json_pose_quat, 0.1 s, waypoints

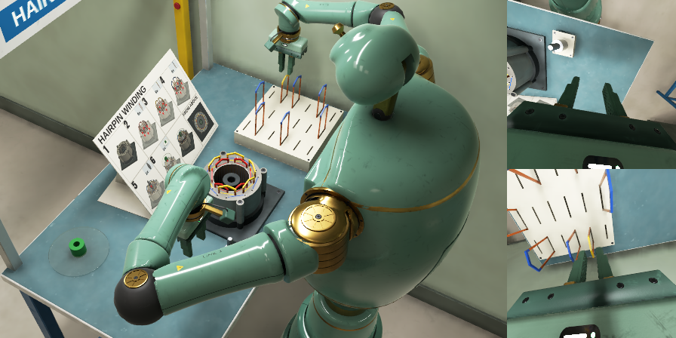R 460 -516 175, 0 0 -100, 100 1 0, 18. L 329 207 221, -1 0 -100, 0 100 0, 44. Base. Camera -148 823 1334, 31 -59 -74, -87 -49 2
{"right": {"position": [0.460, -0.516, 0.175], "rotation": [0.001, -0.704, -0.710, 0.000], "gripper": 0.018}, "left": {"position": [0.329, 0.207, 0.221], "rotation": [0.004, 0.000, -1.000, 0.001], "gripper": 0.044}, "base": [0.000, 0.000, 0.000]}

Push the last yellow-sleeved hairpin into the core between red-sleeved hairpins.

{"right": {"position": [0.460, -0.515, 0.149]}, "left": {"position": [0.329, 0.207, 0.222], "rotation": [0.000, 0.000, -1.000, 0.000]}}
